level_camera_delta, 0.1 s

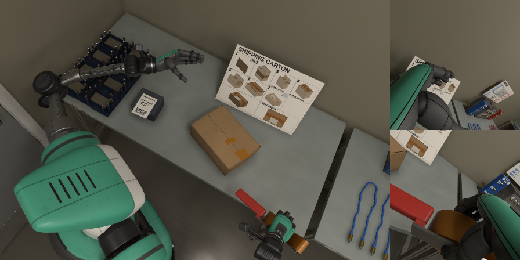R 376 1098 140, 17 98 12, 64 -20 74, 48, tips 15 15 124, 22 78 126, 4 79 125, -12 77 122, -28 76 109. L 62 880 651, 87 1 -50, -50 1 -87, 96, tips 15 12 123, 21 -106 124, 4 -106 125, -12 -107 121, -28 -105 102. Base. Camera 2122, 7 91 42, 100 -8 0

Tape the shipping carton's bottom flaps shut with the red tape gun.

R499481524501488500485t502532492i499481496m500494499r500497500l500498500 L499500500t500499501i500500500m500500500r500500500 B500500500
